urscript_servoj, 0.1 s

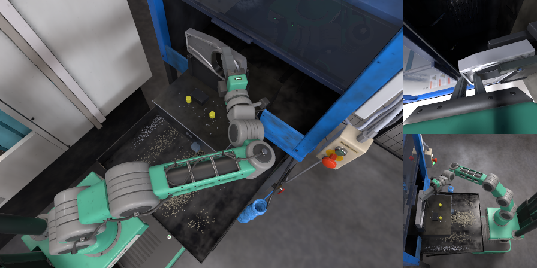R joints 32 33 17 59 -83 -4 -107, 713 -12 485, 64 77 3, -1 5 -100, 19. Torso joints 393. Camera 283 -311 1059, 29 29 -91, 66 -75 -3
servoj([0.5574, 0.5742, 0.3044, 1.0323, -1.4570, -0.0732, -1.8671])
rq_move(210)
set_torso([0.393])

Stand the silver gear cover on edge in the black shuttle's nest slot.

servoj([0.5609, 0.5784, 0.3110, 1.0355, -1.4617, -0.0799, -1.8753])
rq_move(255)
